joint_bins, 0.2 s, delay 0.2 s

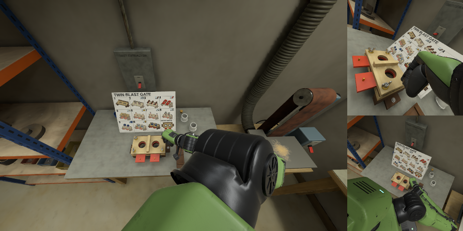R joints -37 35 127 -36 42, 349 -262 126, 28 8 -96, 96 -9 27, 0, tips 21 44 80, 18 46 124, 6 43 75, -10 40 66. Torso joints 890. Base. Head -49 52. Camera 100 -58 778, 41 -47 -78, -75 -66 0

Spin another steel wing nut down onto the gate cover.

133 130 118 136 129 0 128 128 128 128 128 128 128 128 128 128 128 128 128 128 128 128 128 128
